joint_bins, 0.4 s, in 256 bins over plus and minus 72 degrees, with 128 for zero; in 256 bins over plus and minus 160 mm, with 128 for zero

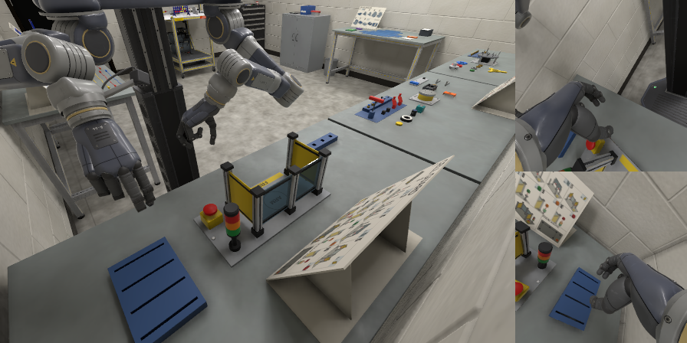R joints 70 86 -83 112 64 -70 43, 490 -272 262, 0 0 -100, 100 1 0, 45, tips 15 16 124, 24 77 125, 6 77 125, -10 40 66, -21 39 59. L joints 20 54 -72 106 82 -87 -42, 296 -46 192, 1 0 -100, 49 87 0, 51, tips 15 -14 125, 24 -79 125, 6 -79 125, -10 -40 65, -22 -39 59. Torso joints 630. Base. Camera 875 -306 568, -60 50 -63, 64 77 0

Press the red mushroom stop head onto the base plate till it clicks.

128 128 128 128 128 128 128 120 128 128 128 128 128 128 128 128 128 128 128 128 128 128 128 177 118 118 153 136 110 113 135 128 128 128 128 128 128 128 128 128 128 128 128 128 128 128 129 128 128 128
